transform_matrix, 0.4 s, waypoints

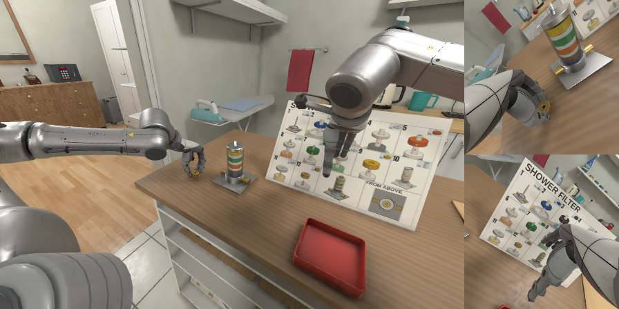R 608 87 1044, 0 0 -100, 100 0 0, 104, tips 9 -10 133, 25 112 135, 7 113 135, -11 113 131. L 501 490 913, 0 0 -100, -100 0 0, 22, tips 15 -31 134, 25 -70 135, 7 -69 135, -11 -46 60. Head 35 28. Camera 129 56 1282, 72 51 -47, 58 -81 0
right matrix: 0.000 1.000 -0.002 0.608 1.000 0.000 -0.002 0.087 -0.002 -0.002 -1.000 1.044; gripper: 0.104; thumb: 0.009 -0.010 0.133; index: 0.025 0.112 0.135; middle: 0.007 0.113 0.135; ring: -0.011 0.113 0.131
left matrix: 0.001 -1.000 -0.003 0.501 -1.000 -0.001 0.003 0.490 -0.003 0.003 -1.000 0.913; gripper: 0.022; thumb: 0.015 -0.031 0.134; index: 0.025 -0.070 0.135; middle: 0.007 -0.069 0.135; ring: -0.011 -0.046 0.060
head: 0.619 0.489

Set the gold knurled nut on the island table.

right matrix: 0.001 1.000 -0.002 0.608 1.000 -0.001 -0.001 0.087 -0.001 -0.002 -1.000 1.044
left matrix: 0.004 -1.000 -0.001 0.501 -1.000 -0.004 0.001 0.490 -0.001 0.001 -1.000 0.910; gripper: 0.008; thumb: 0.015 -0.058 0.124; index: 0.023 -0.058 0.131; middle: 0.006 -0.054 0.128; ring: -0.011 -0.046 0.061
